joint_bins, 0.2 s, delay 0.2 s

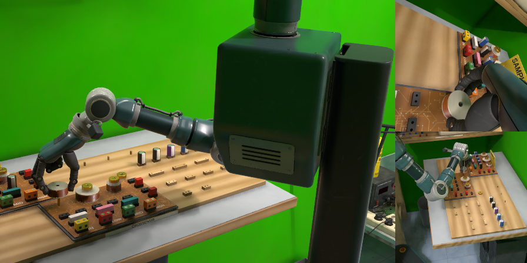R joints 24 30 -24 99 42 -72 -7, 564 -135 71, 0 0 -100, 84 55 0, 40, tips 16 18 124, 24 73 125, 6 73 125, -10 42 56, -22 42 51. Torso joints 785. Base. Camera -150 931 705, 31 -88 -36, -94 -35 4

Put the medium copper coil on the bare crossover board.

127 128 128 126 127 131 127 69 128 128 128 128 128 128 128 128 128 128 128 128 128 128 128 128 128 128 128
